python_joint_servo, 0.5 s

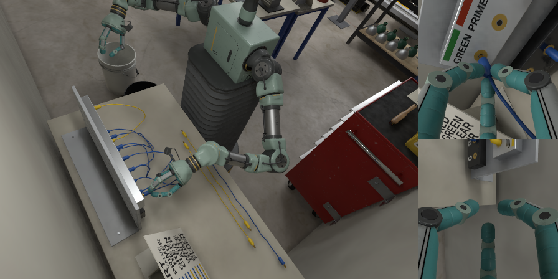R joints 63 56 -40 120 101 -88 100, 544 -215 294, 59 47 -66, 80 -45 40, 26, tips 0 -21 147, 18 11 146, -18 11 146. L joints 31 57 -33 111 27 -54 126, 637 374 185, 95 0 -31, -16 -85 -50, 10, tips 0 12 147, 12 -7 147, -11 -7 147. Torso joints 362. Base. Camera 787 646 1018, -44 -35 -83, -81 55 20
right.servo_j([1.101, 0.983, -0.693, 2.093, 1.764, -1.529, 1.748])
right.gripper.move(0.026)
right.move_thumb(0.000, -0.021, 0.147)
right.move_index(0.018, 0.011, 0.146)
right.move_middle(-0.018, 0.011, 0.146)
left.servo_j([0.539, 0.995, -0.580, 1.938, 0.478, -0.944, 2.206])
left.gripper.move(0.010)
left.move_thumb(0.000, 0.012, 0.147)
left.move_index(0.012, -0.007, 0.147)
left.move_middle(-0.011, -0.007, 0.147)
torso.move(0.362)
base.move(0.000, 0.000, 0.000)

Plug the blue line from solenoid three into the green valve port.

right.servo_j([1.101, 0.981, -0.694, 2.090, 1.764, -1.530, 1.747])
right.gripper.move(0.027)
right.move_index(0.018, 0.010, 0.146)
right.move_middle(-0.018, 0.010, 0.147)
left.servo_j([0.576, 0.974, -0.594, 1.896, 0.494, -0.933, 2.175])
left.gripper.move(0.000)
left.move_thumb(0.000, 0.004, 0.144)
left.move_index(0.003, -0.001, 0.143)
left.move_middle(-0.004, -0.002, 0.143)
